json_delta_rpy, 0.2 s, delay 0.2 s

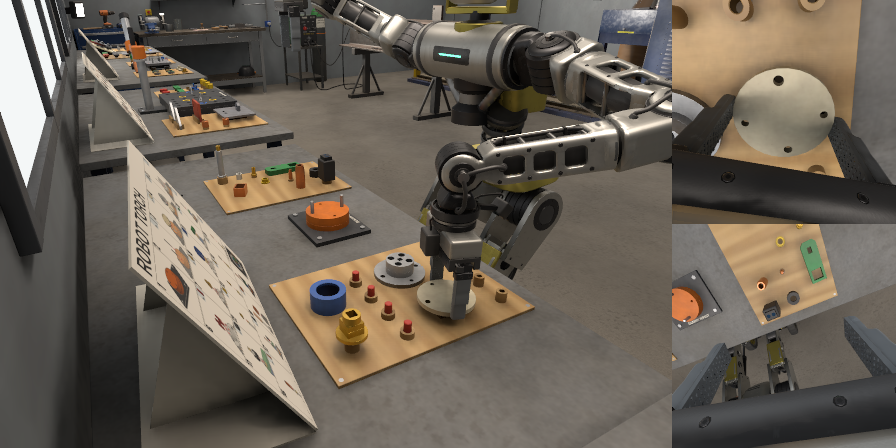R 368 -292 1141, 0 0 -100, -17 -99 0, 110. L 390 367 814, 0 0 -100, 34 94 0, 91. Base. Camera 814 836 1236, -40 -81 -44, -89 45 -2

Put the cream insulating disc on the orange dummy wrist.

{"left": {"position": {"x": 0.3, "y": -6.0, "z": 21.0}, "grip": 0.73}}
